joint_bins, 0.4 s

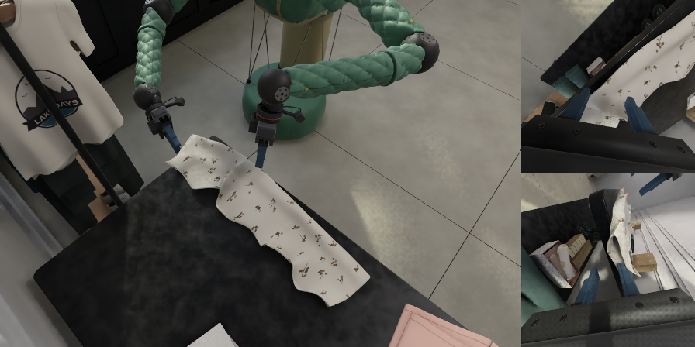R joints 70 5 -73 59 123 -29 30, 981 320 817, 24 94 -23, 5 22 97, 34. L joints 86 66 -78 91 73 -82 -29, 875 579 900, 36 12 -93, 73 58 36, 63. Torso joints 488. Camera 1302 955 1680, -41 -36 -84, -68 74 2

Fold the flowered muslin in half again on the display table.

128 128 128 128 128 128 128 79 127 134 126 130 128 151 70 132 128
